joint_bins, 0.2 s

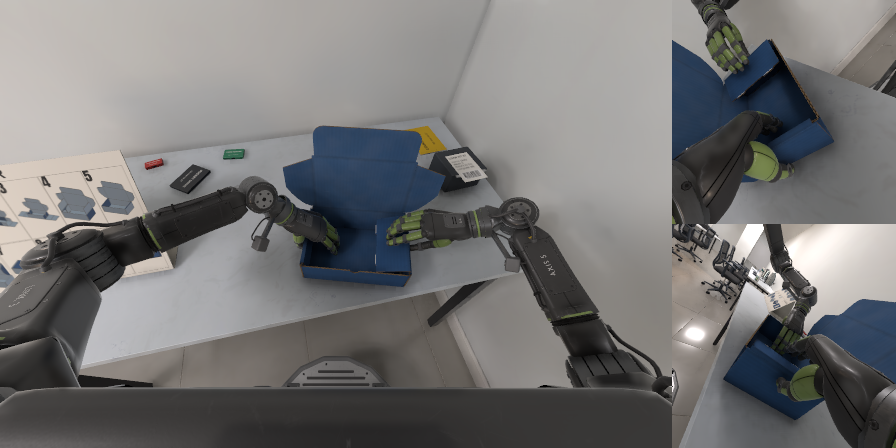R joints 12 37 -11 94 -80 80 104, 403 -181 874, 4 46 -89, 7 88 46, 50, tips 12 41 123, 21 106 124, 4 107 125, -12 107 122, -29 100 104. L joints 55 35 -77 91 85 -56 -46, 429 63 820, 1 4 -100, 3 100 4, 67, tips 10 -27 126, 21 -109 123, 4 -109 126, -13 -109 121, -28 -105 102. Torso joints 461. Base. Head 0 55. Camera 92 -1 1419, 57 0 -82, 0 -100 0

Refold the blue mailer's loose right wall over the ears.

129 130 124 131 120 125 134 169 126 119 128 128 128 128 128 128 128 128 128 128 128 128 128 128 128 128 128 128 128 128 187 128 128 128 128 128 128 127 125 126 128 128 128 128 128 128 128 128 128 128 128 128
